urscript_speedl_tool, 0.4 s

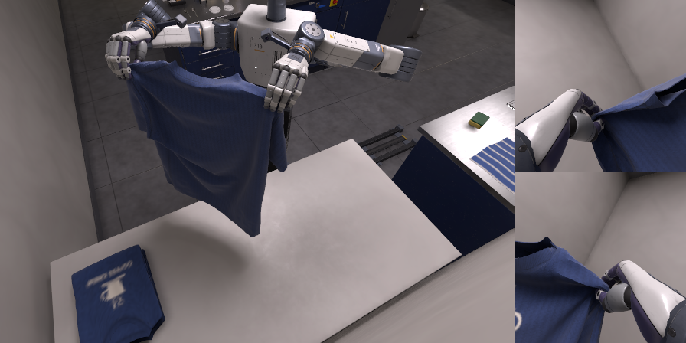R -325 432 617, -6 64 -76, -26 -75 -61, 0, tips 16 51 119, 20 60 125, 3 56 125, -12 52 122, -27 55 109. L 29 432 505, -37 65 -67, 13 75 65, 0, tips 14 -49 120, 19 -58 126, 4 -59 125, -12 -52 122, -27 -54 109. Base. Camera 1183, 0 81 59, 100 0 0

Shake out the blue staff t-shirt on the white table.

speedl(in_tool([0.000, 0.000, 0.000, 0.00, 0.00, 0.00]), a=5) # right
rq_move(255) # right
set_thumb([0.000, 0.000, 0.000]) # right
set_index([0.000, 0.000, 0.000]) # right
set_middle([0.000, 0.000, 0.000]) # right
set_ring([0.000, 0.000, 0.000]) # right
set_little([0.000, 0.000, 0.000]) # right
speedl(in_tool([0.000, 0.000, 0.000, 0.00, 0.00, 0.00]), a=5) # left
rq_move(255) # left
set_thumb([0.000, 0.000, 0.000]) # left
set_index([0.000, 0.000, 0.000]) # left
set_middle([0.000, 0.000, 0.000]) # left
set_ring([0.000, 0.000, 0.000]) # left
set_little([0.000, 0.000, 0.000]) # left
set_base([0.000, 0.000, 0.005])
